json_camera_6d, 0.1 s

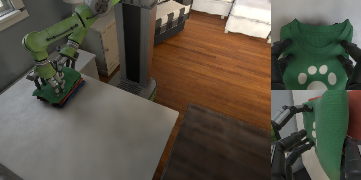R -389 -85 909, -34 94 -7, 22 16 96, 36, tips 18 -26 147, 18 26 147, -18 26 147, -18 -26 147. L -428 -5 873, -7 75 65, -91 -31 26, 99, tips 19 58 147, 18 -57 147, -18 -58 147, -18 58 147. Base. Camera 1490, 0 -65 -76
{"right": {"position": [-0.389, -0.085, 0.909], "rotation": [-0.913, -0.312, 0.263, 0.224, 0.157, 0.962], "gripper": 0.036, "thumb": [0.018, -0.026, 0.147], "index": [0.018, 0.026, 0.147], "middle": [-0.018, 0.026, 0.147], "ring": [-0.018, -0.026, 0.147]}, "left": {"position": [-0.428, -0.005, 0.873], "rotation": [-0.404, 0.578, -0.709, -0.912, -0.314, 0.263], "gripper": 0.099, "thumb": [0.019, 0.058, 0.147], "index": [0.018, -0.057, 0.147], "middle": [-0.018, -0.058, 0.147], "ring": [-0.018, 0.058, 0.147]}, "base": [0.000, 0.000, 0.000]}

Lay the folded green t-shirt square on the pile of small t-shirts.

{"right": {"position": [-0.390, -0.086, 0.906], "rotation": [-0.912, -0.313, 0.264, 0.225, 0.156, 0.962], "gripper": 0.043, "thumb": [0.018, -0.032, 0.147], "index": [0.018, 0.032, 0.147], "middle": [-0.018, 0.032, 0.147], "ring": [-0.018, -0.032, 0.147]}, "left": {"position": [-0.427, -0.003, 0.875], "rotation": [-0.404, 0.578, -0.709, -0.912, -0.312, 0.266], "gripper": 0.100, "thumb": [0.019, 0.058, 0.147], "index": [0.018, -0.057, 0.147], "middle": [-0.018, -0.059, 0.147], "ring": [-0.018, 0.060, 0.147]}, "base": [0.000, 0.000, 0.000]}
